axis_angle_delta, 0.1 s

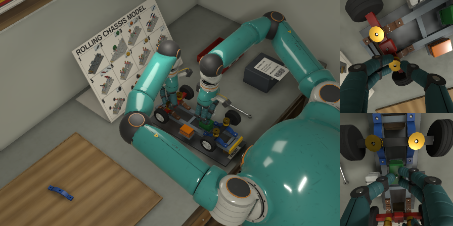R 390 -52 111, 0 0 -100, -8 100 0, 5, tips 0 -11 146, 12 11 147, -12 11 146. L 525 -11 116, 1 0 -100, -90 43 -1, 11, tips 0 15 145, 12 -13 146, -12 -15 147. Base. Camera -258 808 1315, 46 -49 -74, -73 -68 -1

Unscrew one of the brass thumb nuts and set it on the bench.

right position: 0.0 -0.1 -1.2; rotation: -0.45 0.89 0.12 0.3; gripper: 0.8; thumb: 0.0 -0.4 0.1; index: 0.0 0.0 0.1; middle: 0.0 0.0 0.0
left position: 0.1 -0.1 0.0; rotation: -0.01 0.02 1.00 25.2; gripper: 0.0; thumb: 0.0 -2.0 -1.0; index: 0.0 1.4 -0.6; middle: 0.0 1.8 -0.7
base: 0.0 0.0 0.0
